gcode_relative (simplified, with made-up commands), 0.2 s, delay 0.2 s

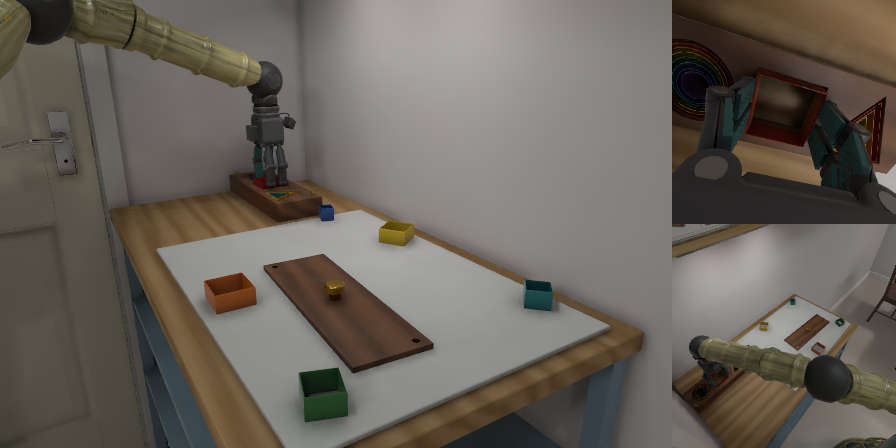R 945 -250 65, 0 0 -100, -52 -86 0, 68. Base. Camera -43 -1012 358, 82 48 -32, 50 -87 -2

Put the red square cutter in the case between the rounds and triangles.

G91 G1 X0.0 Y0.0 Z0.0 A0.0 B0.0 C0.0 S63.6
